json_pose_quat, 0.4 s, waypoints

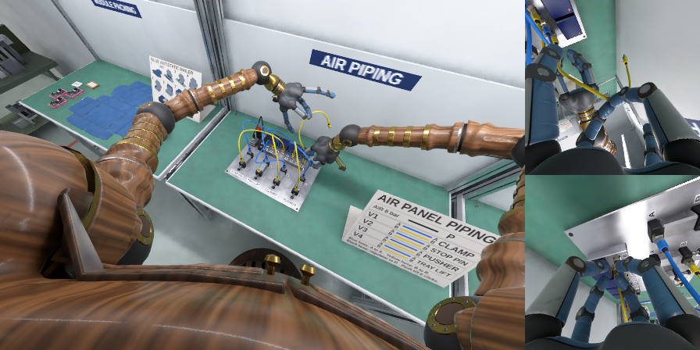R 695 -93 111, 23 32 -92, -18 94 29, 24, tips 0 -22 179, 21 0 178, 0 22 179, -22 0 178. L 785 -30 305, 7 -80 -59, 97 20 -16, 0, tips 0 8 163, 116 0 177, -1 -10 164, -115 0 177. Base. Camera 104 17 870, 49 13 -86, 25 -97 0
{"right": {"position": [0.695, -0.093, 0.111], "rotation": [0.127, -0.072, 0.977, 0.156], "gripper": 0.024, "thumb": [0.000, -0.022, 0.179], "index": [0.021, 0.000, 0.178], "middle": [0.000, 0.022, 0.179], "ring": [-0.022, 0.000, 0.178]}, "left": {"position": [0.785, -0.030, 0.305], "rotation": [0.300, 0.534, 0.716, -0.336], "gripper": 0.000, "thumb": [0.000, 0.008, 0.163], "index": [0.116, 0.000, 0.177], "middle": [-0.001, -0.010, 0.164], "ring": [-0.115, 0.000, 0.177]}, "base": [0.000, 0.000, 0.000]}

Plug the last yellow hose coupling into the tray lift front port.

{"right": {"position": [0.710, -0.161, 0.119], "rotation": [0.129, -0.107, 0.976, 0.141], "gripper": 0.056, "thumb": [0.000, -0.039, 0.179], "index": [0.038, 0.000, 0.178], "middle": [0.000, 0.038, 0.179], "ring": [-0.039, 0.000, 0.178]}, "left": {"position": [0.780, -0.036, 0.309], "rotation": [0.302, 0.574, 0.679, -0.344], "thumb": [0.000, -0.010, 0.147], "middle": [0.000, 0.018, 0.138], "ring": [-0.115, 0.000, 0.178]}}
